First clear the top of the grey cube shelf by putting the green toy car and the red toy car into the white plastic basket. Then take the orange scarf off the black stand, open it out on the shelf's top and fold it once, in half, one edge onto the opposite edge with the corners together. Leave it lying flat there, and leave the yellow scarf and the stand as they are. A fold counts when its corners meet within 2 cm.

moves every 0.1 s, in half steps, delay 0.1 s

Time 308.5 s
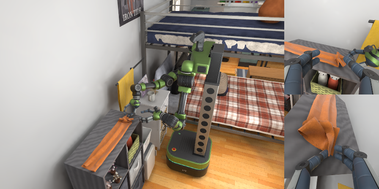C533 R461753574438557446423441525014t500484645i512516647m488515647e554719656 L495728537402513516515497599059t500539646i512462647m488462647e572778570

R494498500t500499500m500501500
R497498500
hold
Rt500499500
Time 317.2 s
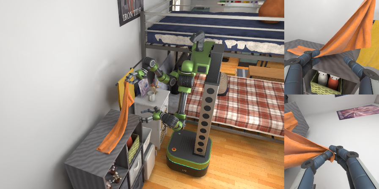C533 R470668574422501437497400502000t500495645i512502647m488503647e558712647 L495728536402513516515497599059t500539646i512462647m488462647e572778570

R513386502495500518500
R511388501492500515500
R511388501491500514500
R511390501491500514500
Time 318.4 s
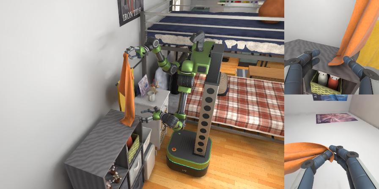C533 R474616574425477438518403514000t500495645i512502647m488503647e558680645 L495728537402513516515497599059t500539646i512462647m488462647e572778570

R505454503495500504500
R505464503
R505472503
R507480502
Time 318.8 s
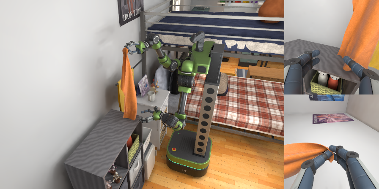C533 R474609574425475439520403516000t500495645i512502647m488503647e559674646 L495728537402513516515497599059t500539646i512462647m488462647e572778570

R504488502
R504494502
hold
hold
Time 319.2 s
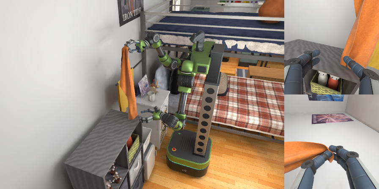C533 R474607574425474439520403516000t500495645i512502647m488503647e559672646 L495728536402513516515497599059t500539646i512462647m488462647e572778570

hold
hold
hold
hold
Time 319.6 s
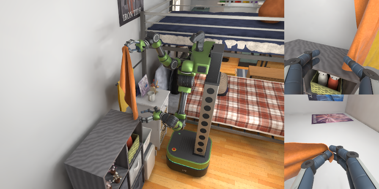C533 R474607574425474439520403516000t500495645i512502647m488503647e559672646 L495728537402513516515497599059t500539646i512462647m488462647e572778570

hold
hold
hold
hold
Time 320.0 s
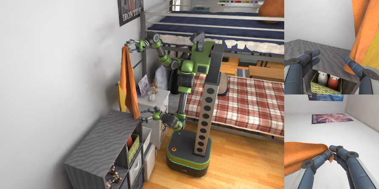C533 R474607574425474439520403516000t500495645i512502647m488503647e559672646 L495728536402513516515497599059t500539646i512462647m488462647e572778570

hold
hold
hold
hold
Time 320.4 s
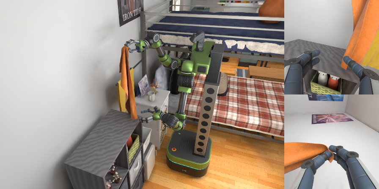C533 R474607574425474439520403516000t500495645i512502647m488503647e559672646 L495728536402513516515497599059t500539646i512462647m488462647e572778570

hold
hold
hold
hold
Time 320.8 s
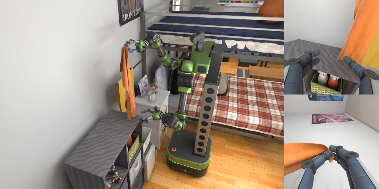C533 R474607574425474439520403516000t500495645i512502647m488503647e559672646 L495728536402513516515497599059t500539646i512462647m488462647e572778570

hold
hold
hold
hold
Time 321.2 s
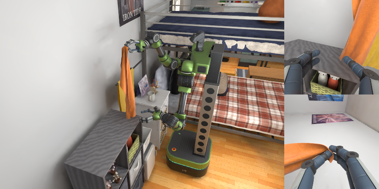C533 R474607574425474439520403516000t500495645i512502647m488503647e559672646 L495728536402513516515497599059t500539646i512462647m488462647e572778570

hold
hold
hold
hold
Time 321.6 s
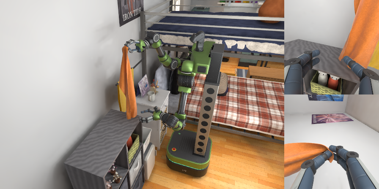C533 R474607574425474439520403516000t500495645i512502647m488503647e559672646 L495728536402513516515497599059t500539646i512462647m488462647e572778570

hold
hold
hold
hold
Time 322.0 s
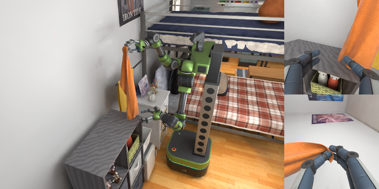C533 R474607574425474439520403516000t500495645i512502647m488503647e559672646 L495728536402513516515497599059t500539646i512462647m488462647e572778570

hold
hold
hold
hold
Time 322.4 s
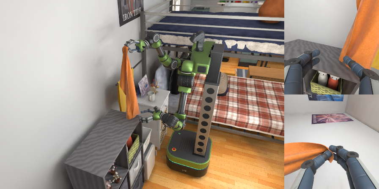C533 R474607574425474439520403516000t500495645i512502647m488503647e559672646 L495728536402513516515497599059t500539646i512462647m488462647e572778570

hold
hold
hold
hold
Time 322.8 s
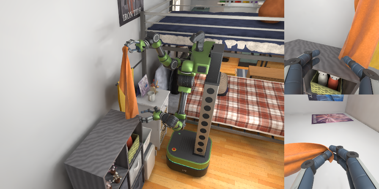C533 R474607574425474439520403516000t500495645i512502647m488503647e559672646 L495728536402513516515497599059t500539646i512462647m488462647e572778570

hold
hold
hold
hold
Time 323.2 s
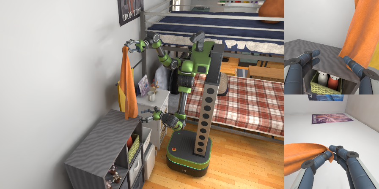C533 R474607574425474439520403516000t500495645i512502647m488503647e559672646 L495728536402513516515497599059t500539646i512462647m488462647e572778570

hold
hold
hold
hold
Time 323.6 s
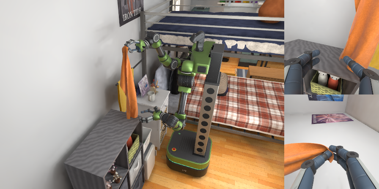C533 R474607574425474439520403516000t500495645i512502647m488503647e559672646 L495728536402513516515497599059t500539646i512462647m488462647e572778570

hold
hold
hold
hold
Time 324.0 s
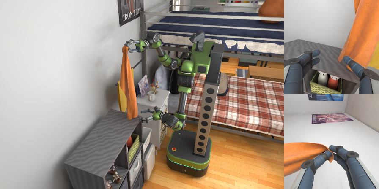C533 R474607574425474439520403516000t500495645i512502647m488503647e559672646 L495728536402513516515497599059t500539646i512462647m488462647e572778570

hold
hold
hold
hold
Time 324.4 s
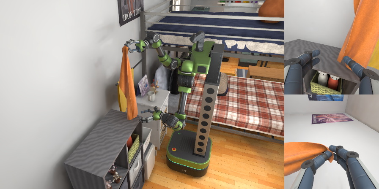C533 R474607574425474439520403516000t500495645i512502647m488503647e559672646 L495728536402513516515497599059t500539646i512462647m488462647e572778570

hold
hold
hold
hold
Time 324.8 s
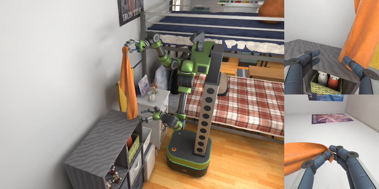C533 R474607574425474439520403516000t500495645i512502647m488503647e559672646 L495728536402513516515497599059t500539646i512462647m488462647e572778570

hold
hold
hold
hold
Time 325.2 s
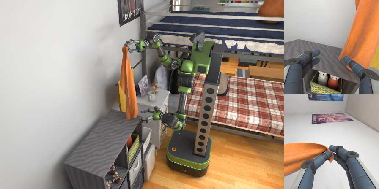C533 R474607574425474439520403516000t500495645i512502647m488503647e559672646 L495728536402513516515497599059t500539646i512462647m488462647e572778570

hold
hold
hold
hold
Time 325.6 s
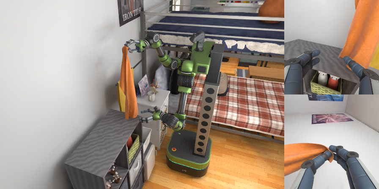C533 R474607574425474439520403516000t500495645i512502647m488503647e559672646 L495728536402513516515497599059t500539646i512462647m488462647e572778570

hold
hold
hold
hold
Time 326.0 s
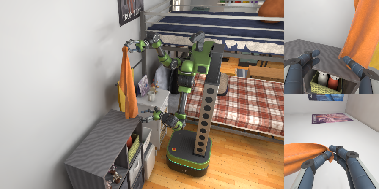C533 R474607574425474439520403516000t500495645i512502647m488503647e559672646 L495728536402513516515497599059t500539646i512462647m488462647e572778570

hold
hold
hold
hold
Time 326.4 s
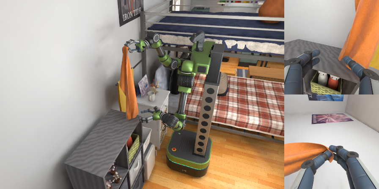C533 R474607574425474439520403516000t500495645i512502647m488503647e559672646 L495728536402513516515497599059t500539646i512462647m488462647e572778570

hold
hold
hold
hold
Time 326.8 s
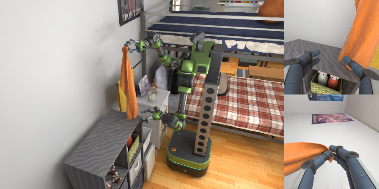C533 R474607574425474439520403516000t500495645i512502647m488503647e559672646 L495728536402513516515497599059t500539646i512462647m488462647e572778570

hold
hold
hold
hold
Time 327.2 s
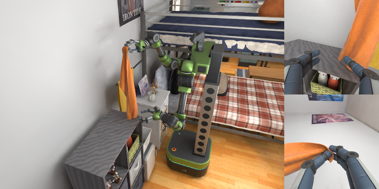C533 R474607574425474439520403516000t500495645i512502647m488503647e559672646 L495728536402513516515497599059t500539646i512462647m488462647e572778570

hold
hold
hold
hold
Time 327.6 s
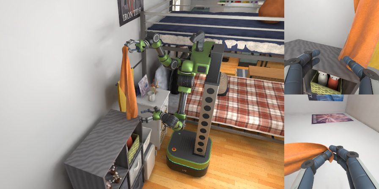C533 R474607574425474439520403516000t500495645i512502647m488503647e559672646 L495728536402513516515497599059t500539646i512462647m488462647e572778570

hold
hold
hold
hold
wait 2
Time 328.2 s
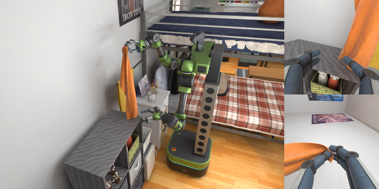C533 R474607574425474439520403516000t500495645i512502647m488503647e559672646 L495728536402513516515497599059t500539646i512462647m488462647e572778570

hold
hold
hold
hold
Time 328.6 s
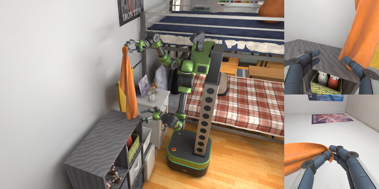C533 R474607574425474439520403516000t500495645i512502647m488503647e559672646 L495728536402513516515497599059t500539646i512462647m488462647e572778570

hold
hold
hold
hold
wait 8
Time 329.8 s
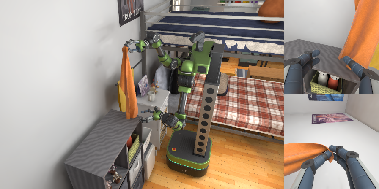C533 R474607574425474439520403516000t500495645i512502647m488503647e559672646 L495728536402513516515497599059t500539646i512462647m488462647e572778570

hold
hold
hold
hold
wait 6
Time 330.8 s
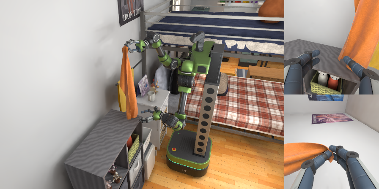C533 R474607574425474439520403516000t500495645i512502647m488503647e559672646 L495728536402513516515497599059t500539646i512462647m488462647e572778570

hold
hold
hold
hold
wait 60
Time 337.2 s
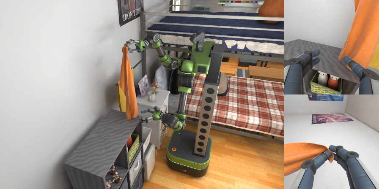C533 R474607574425474439520403516000t500495645i512502647m488503647e559672646 L495728536402513516515497599059t500539646i512462647m488462647e572778570

hold
hold
hold
hold
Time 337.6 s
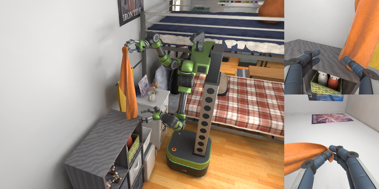C533 R474607574425474439520403516000t500495645i512502647m488503647e559672646 L495728537402513516515497599059t500539646i512462647m488462647e572778570

hold
hold
hold
hold
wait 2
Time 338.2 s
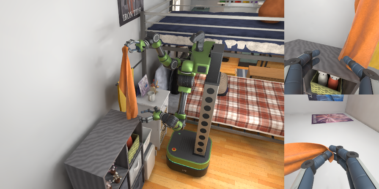C533 R474607574425474439520403516000t500495645i512502647m488503647e559672646 L495728536402513516515497599059t500539646i512462647m488462647e572778570

hold
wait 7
L500500506499498496500t500497500i500503500m500503500
L494504511501496492500t500495500i500505500m500505500
L483508520501494483500t500495500i500505500m500505500
